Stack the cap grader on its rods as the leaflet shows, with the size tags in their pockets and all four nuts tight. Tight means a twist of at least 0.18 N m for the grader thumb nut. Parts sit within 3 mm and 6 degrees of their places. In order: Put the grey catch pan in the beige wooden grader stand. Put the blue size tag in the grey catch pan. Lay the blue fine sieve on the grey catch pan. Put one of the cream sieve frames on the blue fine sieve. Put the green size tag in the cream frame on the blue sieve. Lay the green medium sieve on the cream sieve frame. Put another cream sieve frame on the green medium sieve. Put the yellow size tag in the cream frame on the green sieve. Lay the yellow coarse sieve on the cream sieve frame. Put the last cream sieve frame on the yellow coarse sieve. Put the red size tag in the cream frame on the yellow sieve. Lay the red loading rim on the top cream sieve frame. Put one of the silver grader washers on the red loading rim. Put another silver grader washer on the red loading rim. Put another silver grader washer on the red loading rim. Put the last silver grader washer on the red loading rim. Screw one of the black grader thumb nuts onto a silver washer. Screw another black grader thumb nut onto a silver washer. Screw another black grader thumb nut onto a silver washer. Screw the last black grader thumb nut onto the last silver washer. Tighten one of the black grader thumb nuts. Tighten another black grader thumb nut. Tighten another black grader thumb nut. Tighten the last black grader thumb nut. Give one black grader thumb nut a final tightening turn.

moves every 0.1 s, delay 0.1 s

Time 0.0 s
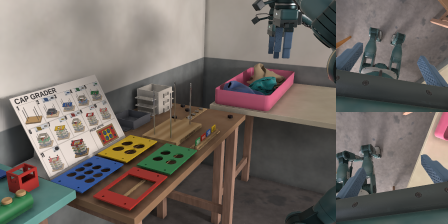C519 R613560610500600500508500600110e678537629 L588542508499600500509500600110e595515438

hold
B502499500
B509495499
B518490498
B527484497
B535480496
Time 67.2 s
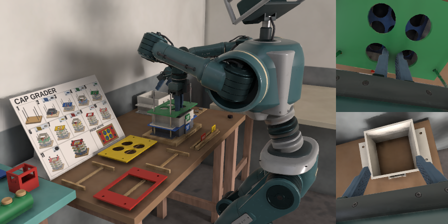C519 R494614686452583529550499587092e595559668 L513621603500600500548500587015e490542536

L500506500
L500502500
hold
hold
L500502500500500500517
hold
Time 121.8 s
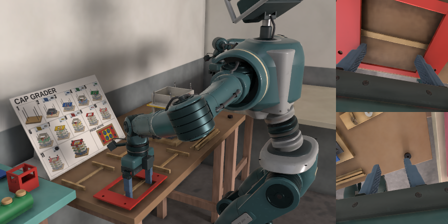C519 R563608653500600499560501580047e637558663 L480644483500600500549501587096e516562422

hold
hold
R499500500
hold
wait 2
L501488502
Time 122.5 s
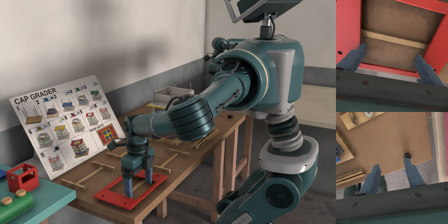C519 R563608653500600499560500580047e637558663 L480644483500600500549501587096e516562422

L502475506
L505466518
L508463529
L510462537
L510461539
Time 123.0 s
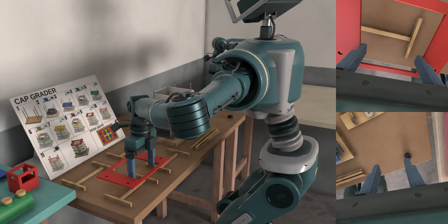C519 R563608653500600499560500580047e637558663 L482629492499600500549501587096e514561423

L511461540
L511461540
L511460540
L510460540
L510460539e472473536
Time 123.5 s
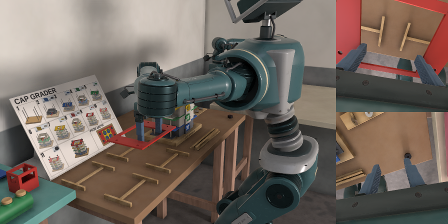C519 R563608653500600499560500580047e637558663 L488608513499600499549501587096e497554436

L511461539e476470538
L512463541e479469541
L512467544
L513472548
L514478550
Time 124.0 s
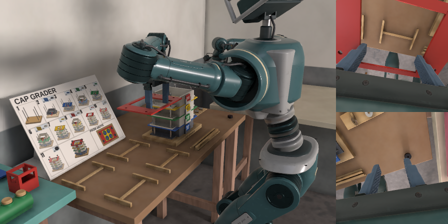C519 R563608653500600499560500580047e637558663 L494589535499600499548501587096e485539457

L514484552e491478555
L514490553e495481556
L515495554e499485557
L515499555
L515501556
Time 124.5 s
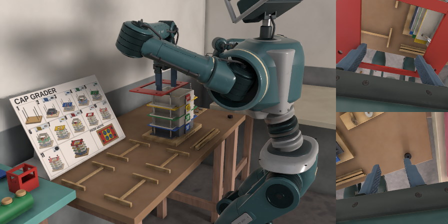C519 R563609653500600499560500580047e637558663 L502583565500600499548501587096e481527493

L515501555
L515502555
L515504555e516500552
L513509553
L511514547
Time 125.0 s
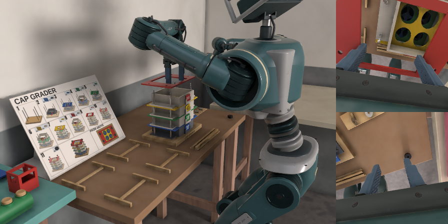C519 R563608653500600499560500580047e637558663 L510584591500600499549501587096e485527517

L507519533
L503519518
L500513507
hold
hold
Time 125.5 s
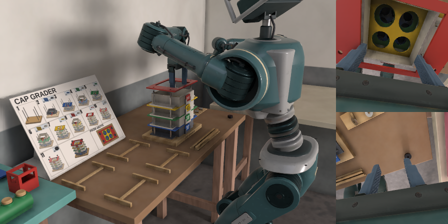C519 R563608653500600499560500580047e637558663 L513592604500600499549501587096e491532532

hold
hold
L500503499
L501506498
L501508498
L500508499
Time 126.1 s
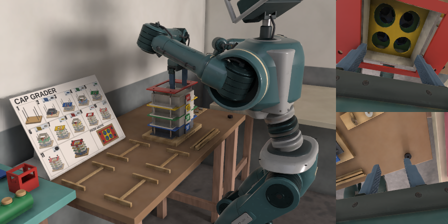C519 R563608653500600499560500580047e637558663 L513594603500600500549501587096e490533531

L500505500
hold
hold
L500504500
L500507500
L500510500
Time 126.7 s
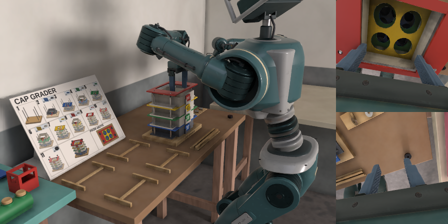C519 R563608653500600499560500580047e637558663 L513596603500600500549500587096e490534532

L500509500
L500506500
hold
hold
L500501500501500500490
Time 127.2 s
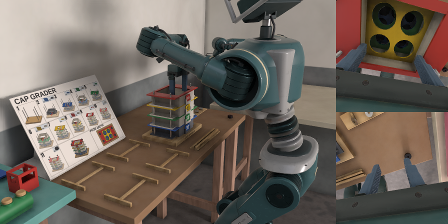C519 R563608653500600499560500580047e637558663 L513599603500600500549501587096e490536532

L500501500501500500490
L500501500500500500490
hold
hold
hold
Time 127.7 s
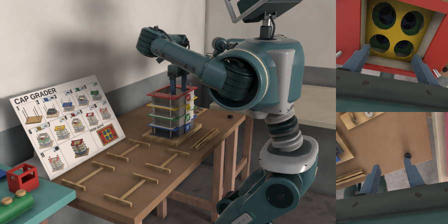C519 R563608653500600499560500580047e637558663 L513599603500600500549500587084e489536532

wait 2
R495509510500499500484 L499485498
R489518521500497500500 L498471492
R484526530500496500500 L494471476e493481474
R482530534501495500500 L490480460
R481532536501495500500 L486490450
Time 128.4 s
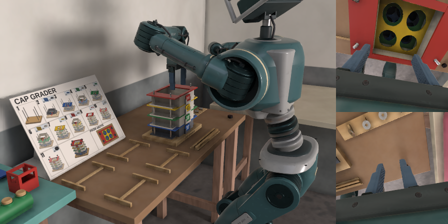C519 R558617662500600499557501582031e633558665 L511590597499600500549500587084e488531527

R481533537500495500500 L486497447
R481533537500495500500 L486503446
R482532535501495500500e474502506 L487506446e489502447
R486525528501496501500 L487511447e492505448
R490516521 L487517449e494510449
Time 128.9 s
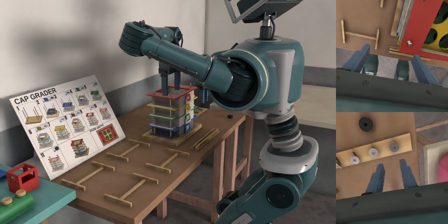C519 R548634681501600499549500587031e620560668 L504590569499600501549500587084e480529500

R495508511 L488523451
R498503504501499500500 L489527453
L489529455
R500500500500500500500 L490528457
L491523465
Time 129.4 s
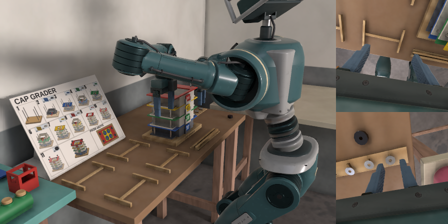C519 R546637685501600500547500588031e616561669 L498604542500600500549500587084e479540469

L493516476
L496509488e504503488
hold
L500500500
hold
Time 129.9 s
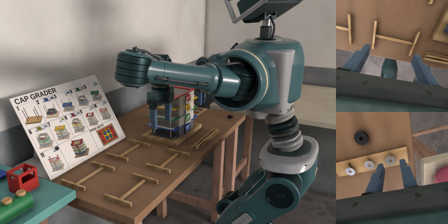C519 R546637685501600500548500588031e616561669 L496608536500600500549500587084e481543462

R500501499
R499509498
R499517498
R499518499
R499513499
R499506499
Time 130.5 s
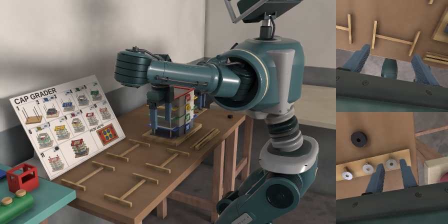C519 R546642684501600500548500588031e615562669 L496608536500600500549500587084e481543462

hold
hold
R500500500500500500486
hold
hold
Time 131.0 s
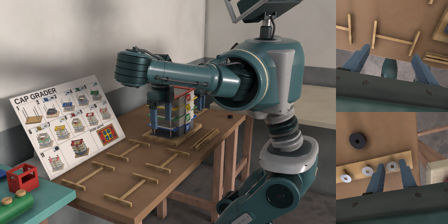C519 R546644684501600500548500588025e614563669 L496608536500600500549500587084e481543462

hold
hold
R500500500500500500494
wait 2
R499489498
R496477494
R489467484
R483462474
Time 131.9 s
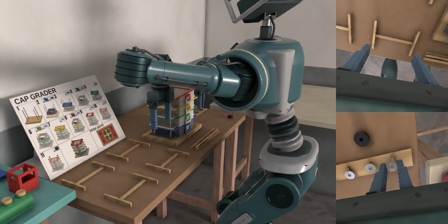C519 R545639683500600500548500588021e615561669 L496608536500600500549500587084e481543462

R480459469
R480458468
R480458468
R479459469e482485500
R480459469e479483499
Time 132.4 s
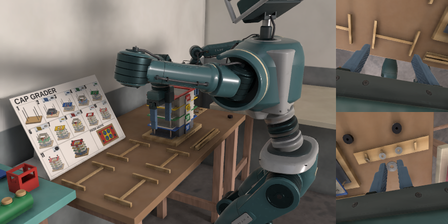C519 R536618668500600500548500588021e610556669 L496608536500600500549500587084e481543462

R481459468e478483498
R480459467e476484497
R479461467e472482495
R477465465
R475470462
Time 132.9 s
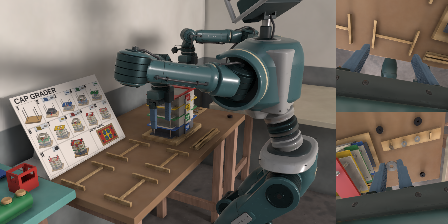C519 R524595649501600500548500588021e594545667 L496608536500600500549500587084e481543462

R473476459
R472483456
R471490454
R470495453e460488479
R470498452
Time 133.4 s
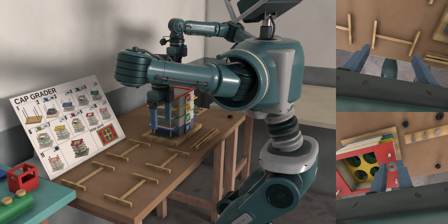C519 R511585629501600500548499588021e577540661 L496608536500600500549500587084e481543462

R470499452
R470501452
R470503453
R472508455
R476513460
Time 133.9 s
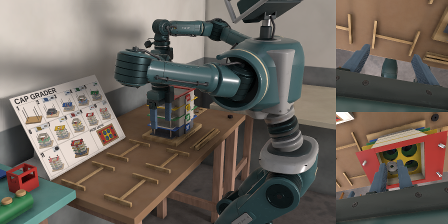C519 R495585604501600500548499588021e556537646 L496608536500600500549500587084e481543462

R484516472
R491515486
R496509496
hold
hold
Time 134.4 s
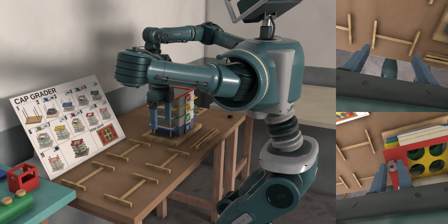C519 R488592591501600500548500588021e547540636 L496608536500600500549500587084e481543462

R501500500
hold
R501502500
R501505500
R501507500
R500506500
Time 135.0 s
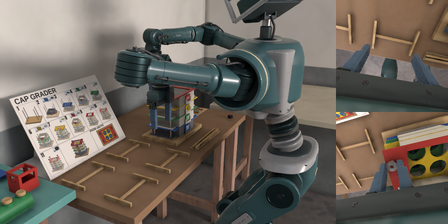C519 R488593591501600500548500588021e547541637 L496608536500600500549500587084e481543462

hold
hold
R500500500
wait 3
R499504501e500497499
R498507502500500501515e500499500
R499505501501499501509
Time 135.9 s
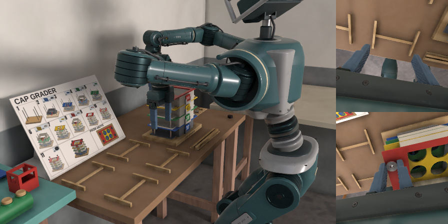C519 R488595591501600500548500588021e547541637 L496608536500600500549500587084e481543462

hold
R500501500500500500500
hold
hold
hold
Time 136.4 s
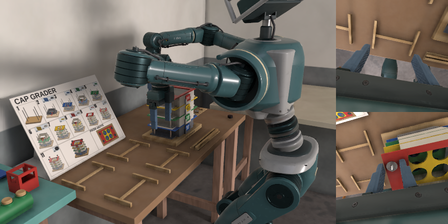C519 R488596591500600500547500588030e547541637 L496608536500600500549500587084e481543462

hold
hold
hold
R501500500
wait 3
R500487501
R502474504500500500504
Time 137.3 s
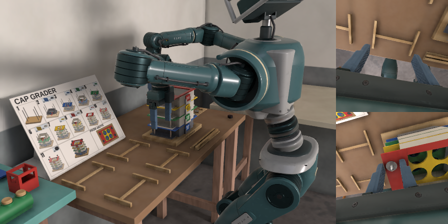C519 R488595592500600500547500588030e547540637 L496608536500600500549500587084e481543462

R509467515
R518470528500500500497
R525479540
R529488545
R531496547
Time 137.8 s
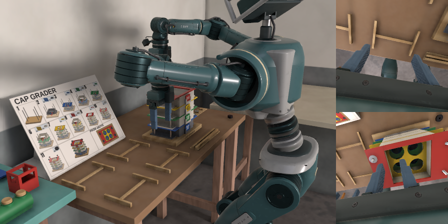C519 R496582605499600500547500588031e556536645 L496608536500600500549500587084e481543462

R531499548
R530503547e541505526
R530507547500500499500e541507523
R529513545e539511520
R528520543e538516518
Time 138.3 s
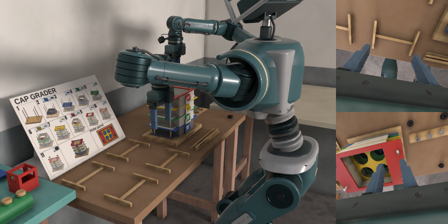C519 R512583629500600500547500588031e577538660 L496608536500600500549500587084e481543462

R526528540e536518515
R524535536e534519512
R521539533e530519509
R519542530e525518506
R519543529
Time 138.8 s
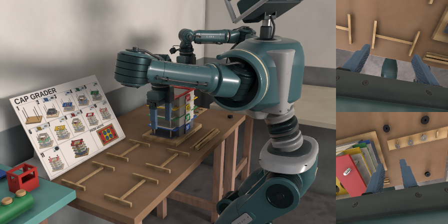C519 R524600649500600500547500588031e595548667 L496608536500600500549500587084e481543462

R519544529
R519543530
R519544530
R519544530
R518542528
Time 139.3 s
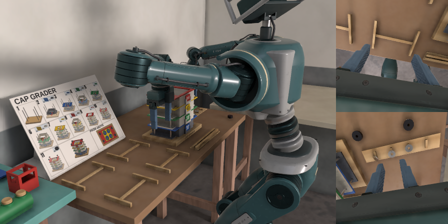C519 R534624664500600500547500588031e607557669 L496608536500600500549500587084e481543462

R514534523
R510524516
R506512509
hold
R500500500
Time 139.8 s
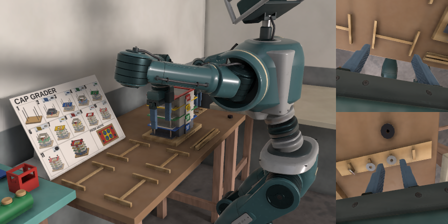C519 R540637673500600500547500588031e612562669 L496608536500600500549500587084e481543462

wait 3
R499500500
hold
R499500500
hold
hold
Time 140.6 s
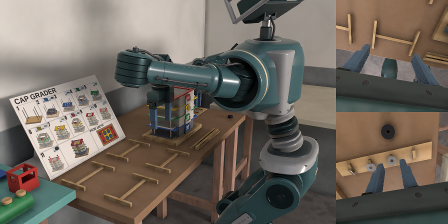C519 R540637673500600500547500588031e612562669 L496608536500600500549500587084e481543462

hold
R500509500e497499500
R500517500
R500518500
R500512499
R500506499
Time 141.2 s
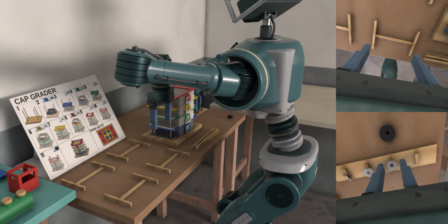C519 R540643673500600500547500588031e610562669 L496608536500600500549500587084e481543462

hold
hold
R500499500500500500486
hold
hold
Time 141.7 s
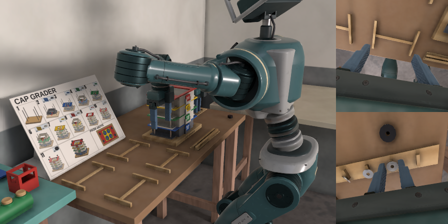C519 R540643673500600500547500588022e610563669 L496608536500600500549500587084e481543462

hold
hold
R500500500500500500495
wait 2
R499489497
R497477493
R492467483
R489463473
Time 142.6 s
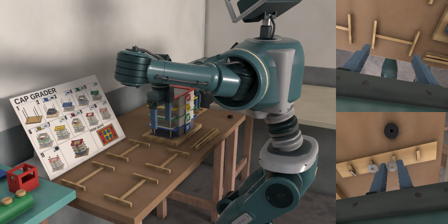C519 R539637671500600500547500588021e611562669 L496608536500600500549500587084e481543462

R487460467
R487460465499500499500
R487459465e483484499
R487459465
R487459466
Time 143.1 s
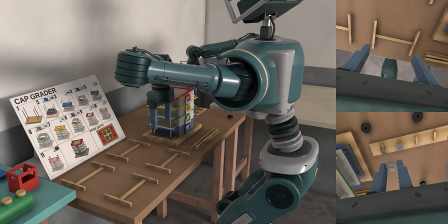C519 R532616654500600500547500588021e606556669 L496609536500600500549500587084e481543462

R487459466
R488460467
R488461466500500500500 L500500500
R486467461
R484474456
